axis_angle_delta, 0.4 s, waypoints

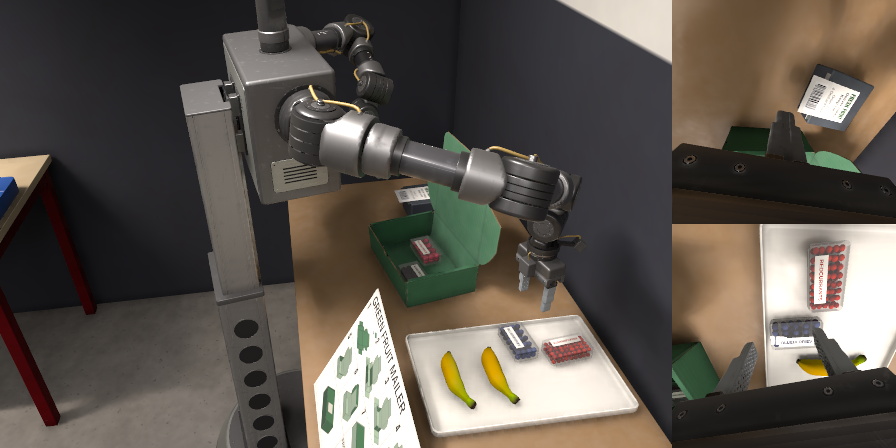R 532 -345 914, -1 0 -100, 9 -100 0, 70. L 369 269 952, 21 0 -98, 98 0 21, 0. Base. Camera -151 -1258 1835, 20 81 -55, 96 -27 -5

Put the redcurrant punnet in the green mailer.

right position: 5.5 -7.7 -4.5; rotation: -0.04 -0.06 -1.00 8.4
left position: 0.0 0.0 0.0
base: 0.0 0.0 0.0
